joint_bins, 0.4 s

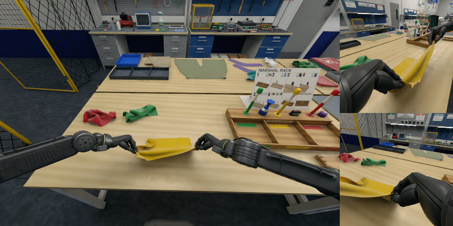R joints 35 67 -62 136 29 -46 91, 411 -122 145, 1 57 -82, 100 -2 0, 0, tips 13 37 104, 18 46 105, 3 45 104, -11 40 102, -23 42 92. L joints 52 72 -79 118 99 -27 11, 407 157 122, -28 -53 -80, -88 47 -1, 0, tips 12 -35 106, 18 -44 106, 2 -41 107, -11 -39 102, -24 -39 92. Torso joints 763. Base. Head 0 45. Camera 134 0 636, 71 0 -71, 0 -100 0

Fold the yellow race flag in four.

156 123 138 122 170 114 112 0 128 128 128 128 128 128 128 128 128 128 128 128 128 128 128 148 129 127 126 131 131 165 0 128 128 128 128 128 128 128 128 128 128 128 128 128 128 128 129 128 128 128 128 128
